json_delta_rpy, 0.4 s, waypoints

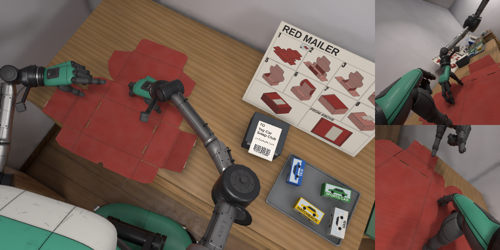R 556 81 15, 2 2 -100, 29 96 2, 96, tips 15 -12 123, 23 106 124, 7 106 125, -10 40 66, -22 39 60. L 505 230 118, 25 -61 -75, -28 70 -66, 72, tips 15 13 123, 15 -105 124, 6 -44 74, -10 -40 66, -22 -39 60. Base. Camera 190 -183 960, 33 9 -94, 32 -95 2

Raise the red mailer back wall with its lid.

{"right": {"position": {"x": -0.4, "y": -1.6, "z": -15.3}, "rotation": {"roll": -0.9, "pitch": 0.9, "yaw": 0.0}, "thumb": {"thumb_x": 0.2, "thumb_y": -0.2, "thumb_z": -0.5}, "index": {"index_x": 0.0, "index_y": 0.3, "index_z": 0.6}, "middle": {"middle_x": -0.2, "middle_y": 0.6, "middle_z": 0.9}, "ring": {"ring_x": 0.0, "ring_y": 0.0, "ring_z": 0.3}, "little": {"little_x": 0.2, "little_y": 0.0, "little_z": 0.3}}, "left": {"position": {"x": -81.3, "y": -39.9, "z": -7.9}, "rotation": {"roll": -2.9, "pitch": -0.8, "yaw": 6.9}, "thumb": {"thumb_x": 0.1, "thumb_y": 0.1, "thumb_z": 0.0}, "index": {"index_x": 0.0, "index_y": -0.1, "index_z": 0.0}, "middle": {"middle_x": 0.0, "middle_y": 0.0, "middle_z": 0.4}, "ring": {"ring_x": 0.0, "ring_y": -0.4, "ring_z": -0.2}, "little": {"little_x": 0.2, "little_y": 0.0, "little_z": 0.1}}, "base": {"forward": -0.1, "left": 0.0, "turn_left": 0.0}}
